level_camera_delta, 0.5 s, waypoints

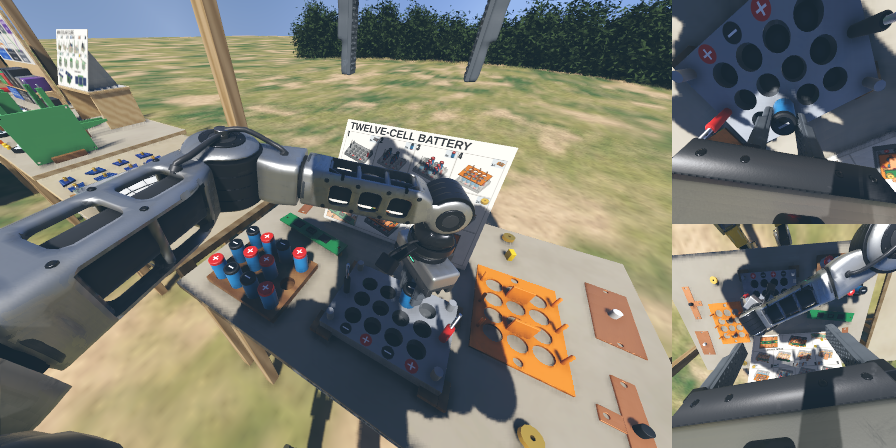R 70 24 272, 0 100 0, -93 0 36, 110. L 148 391 250, 0 100 0, -26 0 97, 32. Base. Head 12 41. Camera 459, 0 65 76, 100 0 0

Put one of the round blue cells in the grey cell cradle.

R500500500 L500501500499500500518 B500500500
